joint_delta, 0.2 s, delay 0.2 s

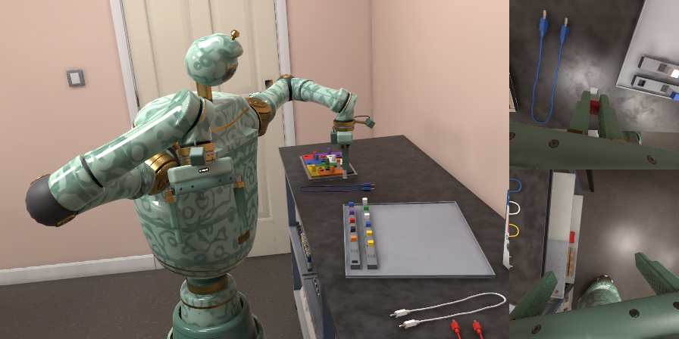R joints 158 83 -116 125 -139 143 -160, 367 -422 301, 24 -19 -95, -62 -78 1, 110. L joints 75 103 -67 133 126 -103 86, 299 423 126, 0 -1 -100, 38 -93 1, 12. Torso joints 306. Base. Camera 887 -1104 702, -49 80 -33, 86 49 -9

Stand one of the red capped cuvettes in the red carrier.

R501499500499500501499500 L572683386420499541232488
